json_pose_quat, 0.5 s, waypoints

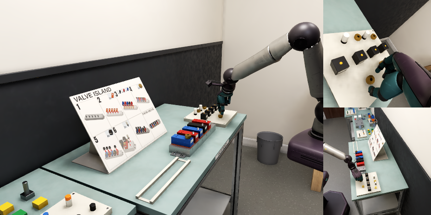R 533 112 57, 0 0 -100, 80 -60 -1, 23, tips 15 21 124, 15 73 125, 7 44 74, -10 40 66, -22 39 59. Base. Camera -296 1109 472, 77 -56 -29, -60 -80 -3
{"arm": {"position": [0.533, 0.112, 0.057], "rotation": [0.002, -0.893, -0.449, 0.001], "gripper": 0.023, "thumb": [0.015, 0.021, 0.124], "index": [0.015, 0.073, 0.125], "middle": [0.007, 0.044, 0.074], "ring": [-0.010, 0.040, 0.066], "little": [-0.022, 0.039, 0.059]}, "base": [0.000, 0.000, 0.000]}

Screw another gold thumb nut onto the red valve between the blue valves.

{"arm": {"position": [0.534, 0.112, 0.034], "rotation": [-0.001, -0.894, -0.449, -0.001], "gripper": 0.011, "thumb": [0.015, 0.029, 0.124], "index": [0.015, 0.064, 0.125]}}
